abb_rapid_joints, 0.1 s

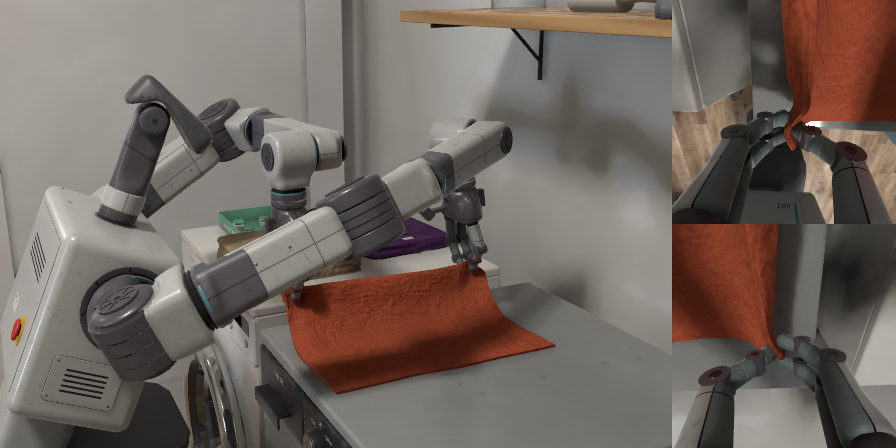R joints 138 10 -110 46 -67 89 123, 784 -58 83, 14 0 -99, 0 100 -1, 0, tips 0 -15 143, 12 0 145, -12 -1 145. L joints 144 15 -93 101 -61 90 -5, 439 -56 84, 0 0 -100, 1 -100 0, 0, tips 0 15 144, 12 -1 146, -12 -1 146. Torso joints 64. Camera -7 -1327 578, 37 89 -27, 92 -39 -2
T_ROB_R: MoveAbsJ [137.9,10.2,-109.8,45.9,-67.4,89.4,122.7], vmax, fine, tool0;
T_ROB_R: g_MoveTo 0.0;
T_ROB_R: Set_thumb [0.0,-15.3,143.0];
T_ROB_R: Set_index [11.5,0.1,145.2];
T_ROB_R: Set_middle [-11.5,-1.2,145.1];
T_ROB_L: MoveAbsJ [143.8,15.4,-93.1,100.6,-60.9,89.8,-5.2], vmax, fine, tool0;
T_ROB_L: g_MoveTo 0.0;
T_ROB_L: Set_thumb [0.0,14.6,143.8];
T_ROB_L: Set_index [11.5,-1.2,145.6];
T_ROB_L: Set_middle [-11.5,-1.2,146.3];
Set_torso [64.1];

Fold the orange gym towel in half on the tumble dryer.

T_ROB_R: MoveAbsJ [138.1,10.9,-109.8,46.2,-67.3,89.8,122.2], vmax, fine, tool0;
T_ROB_R: Set_thumb [0.0,7.6,130.7];
T_ROB_R: Set_index [11.5,-19.0,133.7];
T_ROB_R: Set_middle [-11.5,-20.5,133.3];
T_ROB_L: MoveAbsJ [144.4,14.2,-93.3,99.6,-60.4,89.6,-5.2], vmax, fine, tool0;
T_ROB_L: Set_thumb [0.0,-11.7,129.5];
T_ROB_L: Set_index [11.5,18.7,133.7];
T_ROB_L: Set_middle [-11.5,21.4,133.1];
Set_torso [63.3];
